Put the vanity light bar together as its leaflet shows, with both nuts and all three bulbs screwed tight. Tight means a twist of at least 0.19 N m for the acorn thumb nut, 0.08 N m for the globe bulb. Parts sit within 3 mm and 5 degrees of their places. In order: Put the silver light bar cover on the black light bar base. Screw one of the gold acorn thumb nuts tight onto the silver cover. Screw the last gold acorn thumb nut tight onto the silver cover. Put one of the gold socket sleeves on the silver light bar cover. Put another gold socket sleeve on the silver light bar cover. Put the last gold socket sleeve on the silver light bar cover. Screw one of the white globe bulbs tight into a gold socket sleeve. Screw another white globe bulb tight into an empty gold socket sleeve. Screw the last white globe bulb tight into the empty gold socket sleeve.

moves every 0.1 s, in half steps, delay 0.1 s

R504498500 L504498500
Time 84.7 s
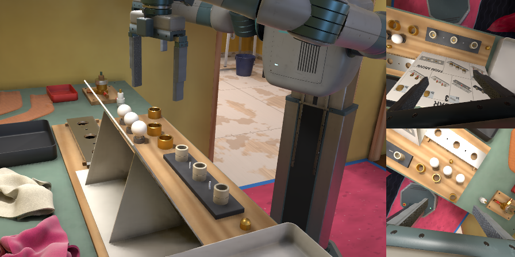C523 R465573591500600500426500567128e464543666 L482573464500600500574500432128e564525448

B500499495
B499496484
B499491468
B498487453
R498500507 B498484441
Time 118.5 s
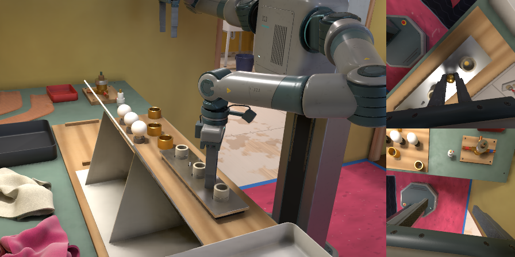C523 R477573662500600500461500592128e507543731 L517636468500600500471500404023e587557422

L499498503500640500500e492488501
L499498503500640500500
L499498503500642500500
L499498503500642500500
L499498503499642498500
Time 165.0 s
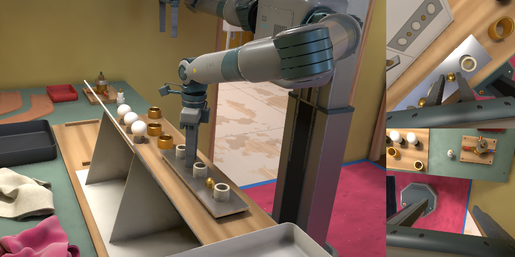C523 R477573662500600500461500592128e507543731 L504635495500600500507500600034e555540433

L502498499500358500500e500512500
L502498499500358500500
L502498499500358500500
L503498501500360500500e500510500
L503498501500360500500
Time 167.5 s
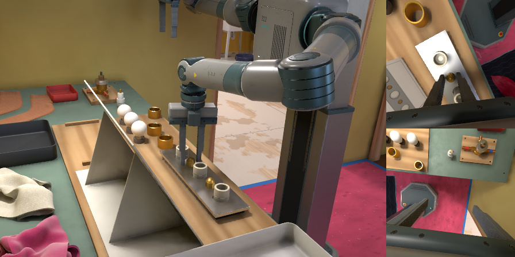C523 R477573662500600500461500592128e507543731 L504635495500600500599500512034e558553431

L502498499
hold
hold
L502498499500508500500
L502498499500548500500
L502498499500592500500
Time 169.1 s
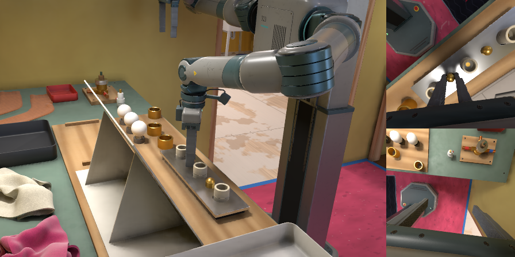C523 R477573662500600500461500592128e507543731 L504635495500600500482500402023e557547431

L506496498500642500500
L506496498499642498500
L505496496499642498500e491484505
L505496496498640501500
L503496497498640501500
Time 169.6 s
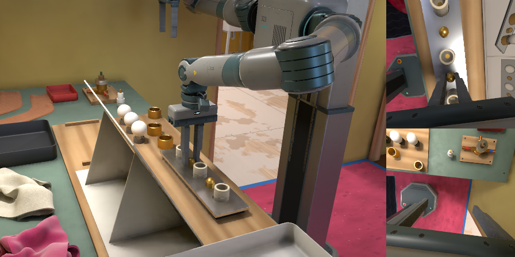C523 R477573662500600500461500592128e507543731 L504635495500600500406500466023e556545432

L503496497498640501500e496486501
L503496497500642500500
L503496497500642500500
L504496499500642500500e493484505
L502496499500640500500
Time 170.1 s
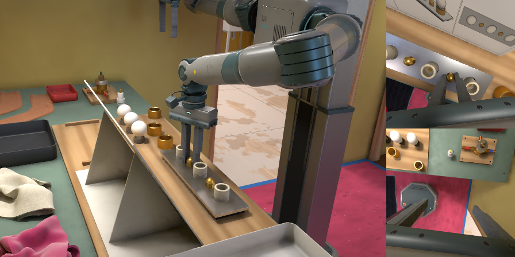C523 R477573662500600500461500592128e507543731 L504635495500600500423500564023e556543432

L502494499500640500500
L502494499500640500500e493486505
L502494499500642500500
L502494499500634500500
L502494499501596502500
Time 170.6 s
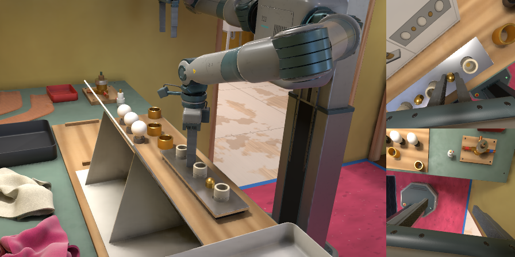C523 R477573662500600500461500592128e507543731 L504635495501600500516500599023e554540433

hold
hold
L502494499500504500500
hold
hold
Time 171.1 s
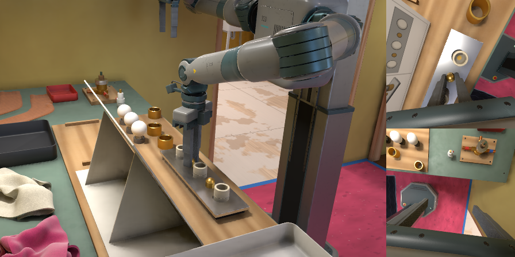C523 R477573662500600500461500592128e507543731 L504635495500600500555500583023e555539433

hold
L502494499500500500515
L502494499500500500511
hold
hold
L504500499500474500500e495498504
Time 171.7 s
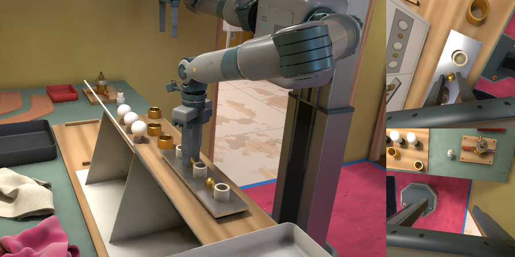C523 R477573662500600500461500592128e507543731 L504634495500600500556500583034e555539433

L502500499500430500500
L502500499500390500500
L502500499500368500500
L504500499500362500500e505510496
Re495502498 L504500499501360502500
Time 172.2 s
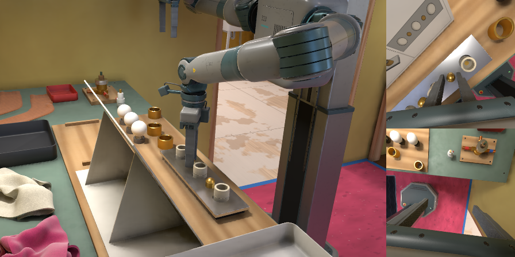C523 R477573662500600500461500592128e507543731 L504635495501600500507500600034e555540433

L504500499498360501500
L503498501500360500500
L503498501500358500500
L502498499500358500500e502514499
Re495504498 L502498499500358500500
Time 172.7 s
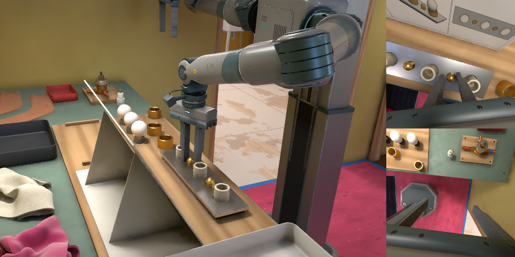C523 R477573662500600500461500592128e507543731 L504635495500600500417500556034e556542432

L502498499500360500500
L503498501500360500500
L503498501500360500500
L502498499500360500500e500512500
L502498499500360500500
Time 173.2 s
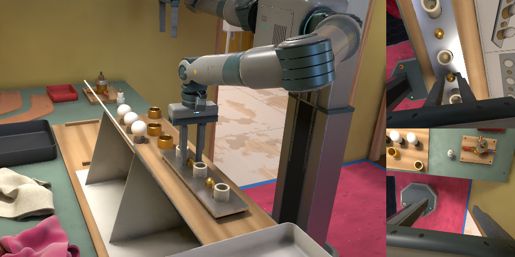C523 R477573662500600500461500592128e507543731 L504635495500600500410500457034e556545432

L502500499500358500500
L502500499500358500500e500510500
L502500499500358500500
L502498499500360500500
L504500499500360500500
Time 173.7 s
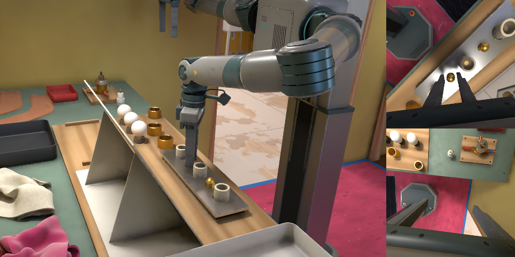C523 R477573662500600500461500592128e507543731 L504635495500600500492500400034e557547431

L504500499500360500500e502512499
L504500499500358500500
L502498499500358500500
L502498499500358500500
L500498500500360500500e502514499
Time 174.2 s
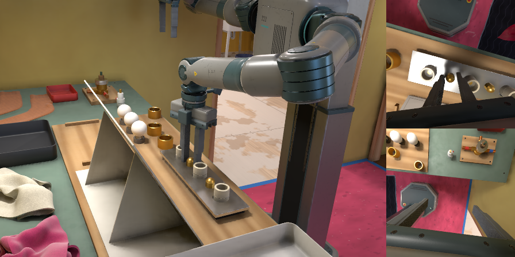C523 R477573662500600500461500592128e507543731 L504635495500600500582500443034e557551431

L502498499500384500500
L503498501501428502500
L503498501
hold
L502498499500500500481
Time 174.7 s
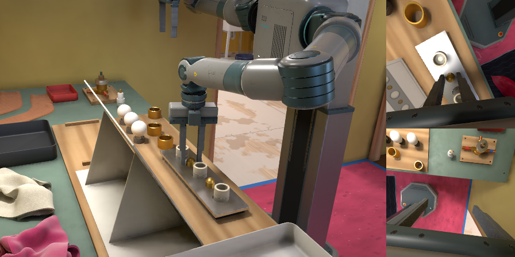C523 R477573662500600500461500592128e507543731 L504635495500600500599500512034e558553431

hold
hold
hold
L502500499500526500500
L502500499500570500500
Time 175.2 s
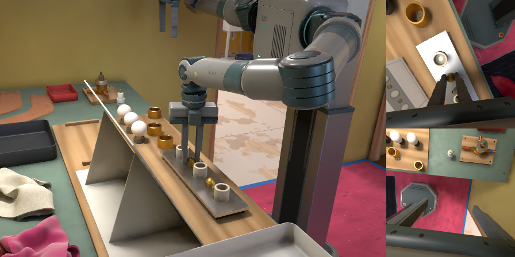C523 R477573662500600500461500592128e507543731 L504635495500600500599500512024e558553431

L502500499500610500500e494488502
L502498499500632500500
L502498499500638500500
L504498499500640500500e494482502
L504498499500640500500
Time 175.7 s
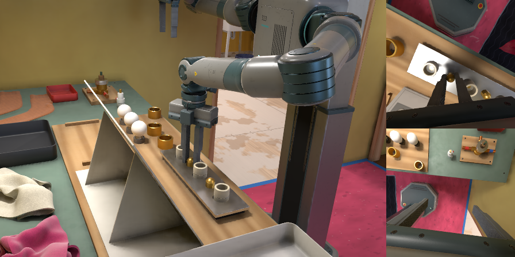C523 R477573662500600500461500592128e507543731 L504635495500600500582500443024e558551431

L502500499500640500500
L501500497500642500500
L501498497500642500500e494484502
L501498497500642500500
L501498497500640500500
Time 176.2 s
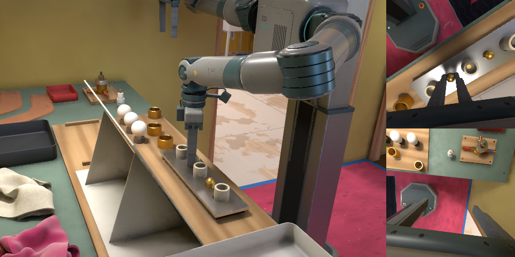C523 R477573662500600500461500592128e507543731 L504635495500600500492500400024e557548431

L501498497500640500500
L502498499500640500500e494488502
L502498499500642500500
L502498499500642500500e493484505
L502498499500642500500
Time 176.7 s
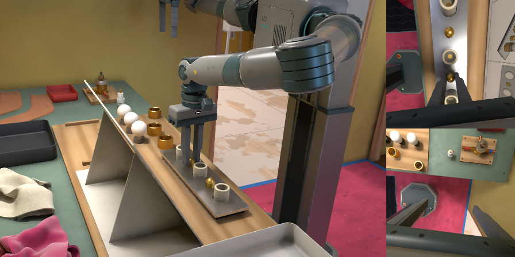C523 R477573662500600500461500592128e507543731 L504635495500600500410500456024e556545432

L502498499500640500500
L502498499500640500500e496486501
L502498499500642500500
L502498499500642500500
L502498499500642500500e493486505
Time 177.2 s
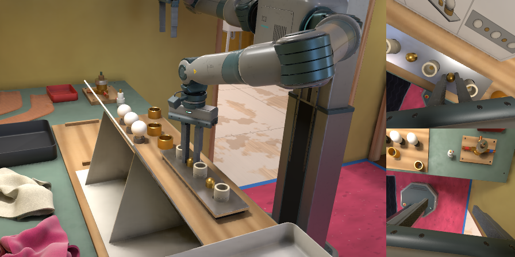C523 R477573662500600500461500592128e507543731 L504635495500600500417500556024e556542432

L502498499500640500500
L502496499500640500500
L502498499500640500500
L502498499500642500500e493486505
L501498497500618500500
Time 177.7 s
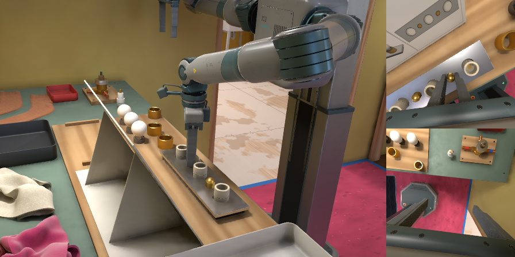C523 R477573662500600500461500592128e507543731 L504635495500600500506500600024e555540433

L501498497500572500500
hold
L501498497500508500500
hold
hold
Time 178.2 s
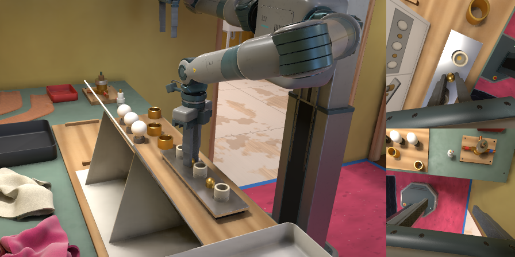C523 R477573662500600500461500592128e507543731 L504635495500600500556500583024e554538433

L501498497500500500515
L501498497500500500510
hold
hold
L504498499500492500500
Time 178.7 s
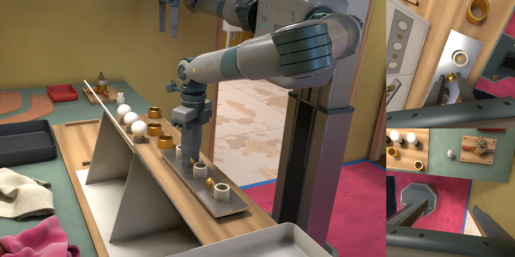C523 R477573662500600500461500592128e507543731 L504635495500600500556500583034e554538433

L504498500500456500500
L504498500500414500500
L503500501500384500500e498510501
L502500499500372500500
L502498499500370500500
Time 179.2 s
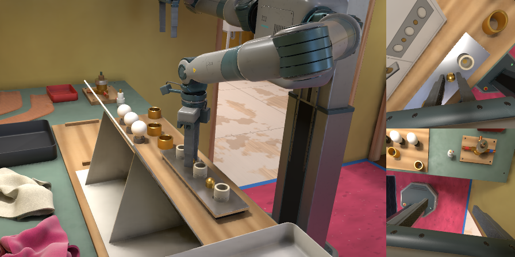C523 R477573662500600500461500592128e507543731 L504635495500600500520500598034e555540433

L502498499500368500500
L502498499500368500500e500508500
L502500499498368501500
L502500499498368501500
L502500499500368500500
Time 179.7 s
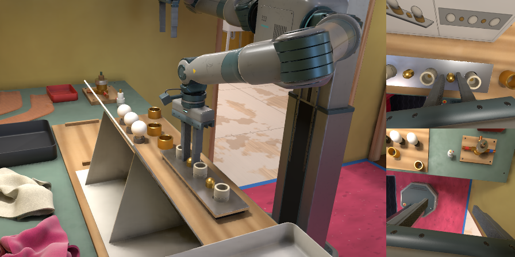C523 R477573662500600500461500592128e507543731 L504635495500600500430500572034e555542432

L502500499500368500500e503508497
L504498499500370500500
L504498499500370500500
L504498499500370500500
L504500499500368500500
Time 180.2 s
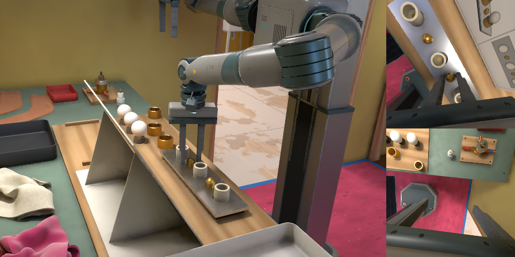C523 R477573662500600500461500592128e507543732 L504635495500600500401500483034e556544432

L502500499498368501500e498512501
L502498499498368501500
L503498501500368500500
L503498501500368500500e503508497
L502498499500368500500
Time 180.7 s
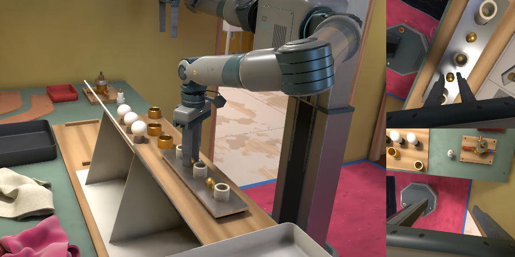C523 R477573662500600500461500592128e507543731 L504635495500600500459500409034e557547432

L502496499500368500500
L502498499500368500500
L502498499501368502500e504510499
L502500499501376502500
L504500499500412500500
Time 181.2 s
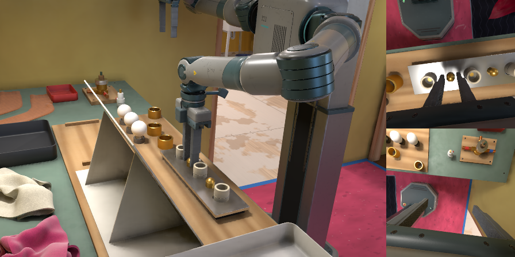C523 R477573662500600500461500592128e507543731 L504635495500600500553500415034e557550431

L504500499500454500500
hold
L502498499500498500482
L502498499500500500500
hold
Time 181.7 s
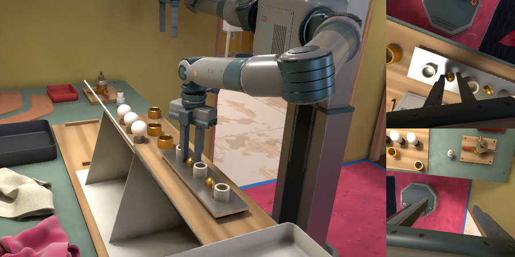C523 R477573662500600500461500592128e507543731 L504635495500600500581500442028e557550431

hold
L502498499500508500500
L502498499500542500500
L502498499500584500500
L502498499500614500500e494486502
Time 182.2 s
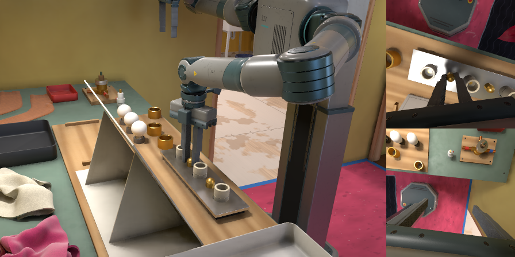C523 R477573662500600500461500592128e507543731 L504635495500600500573500432024e557550431

L502498499500626500500
L502498499500628500500
L504498499500628500500
L504498499500628500500e496486501
L503498497500628500500
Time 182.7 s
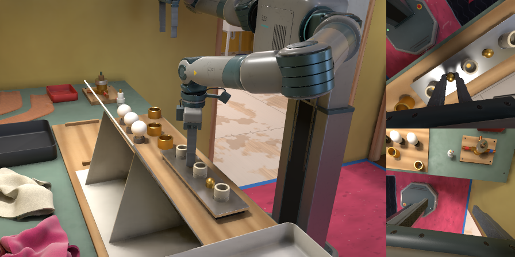C523 R477573662500600500461500592128e507543731 L504635495500600500489500401024e557548432

L503498497500630500500
L501498497500630500500
L501498497500630500500e495484504
L501498497500628500500
L501498497500628500500
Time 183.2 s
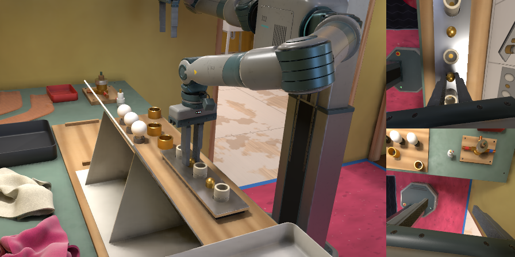C523 R477573662500600500461500592128e507543731 L504635495500600500413500452024e556546432

L501498497500628500500
L501498497500630500500e493488505
L500498496500630500500
L500498496498630501500
L500498496498628501500
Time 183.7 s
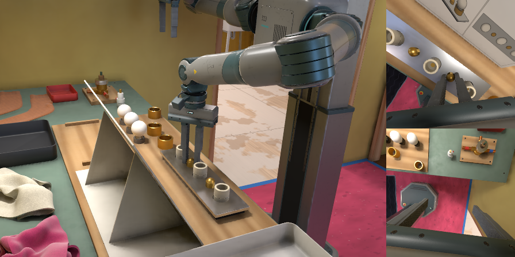C523 R477573662500600500461500592128e507543731 L504635495500600501410500543024e556543432

L500498496498628501500e491484505
L499498496498628501500
L499498496498630501500
L499498496500628500500
L501498497500620500500
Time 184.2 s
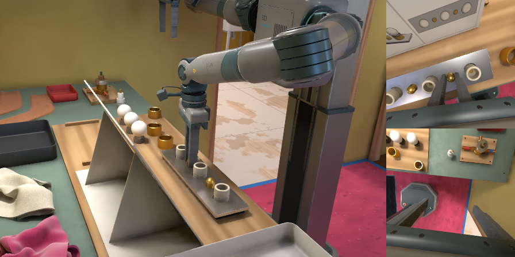C523 R477573662500600500461500592128e507542732 L504635495500600500482500598025e555540433

L504498499500606500500e495488504
L504498499500588500500
L503500497500570500490
L503500497500546500500
hold
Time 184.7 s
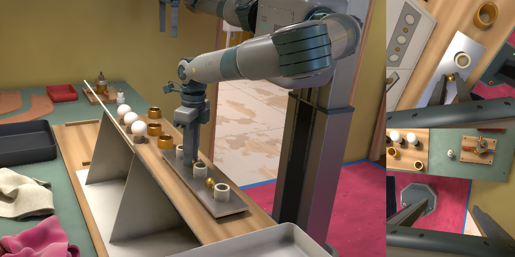C523 R477573662500600500461500592128e507543731 L504635495500600500548500588024e554539433

hold
hold
hold
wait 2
L503500497500502500515
L503500497500502500510
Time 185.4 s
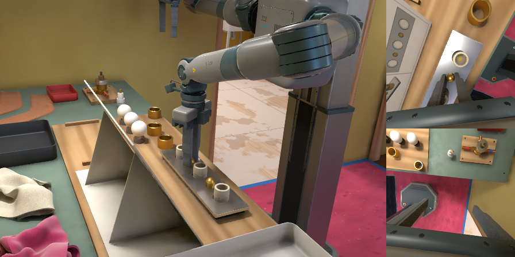C523 R477573662500600500461500592128e507543731 L504635495500600500554500584024e554539433

hold
L502498499
L502492499498498501500
L502482499498494501500
L499464503501492502500
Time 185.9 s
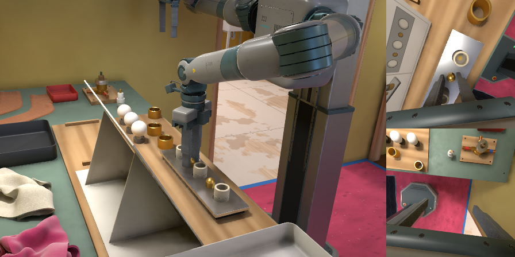C523 R477573662500600500461500592128e507543731 L504635495501600500554500584034e554539433

L499440509501488502500
L492424524500488500500
L481416546500486500500
L467426572500486500500e436450547
L454444596500486500500
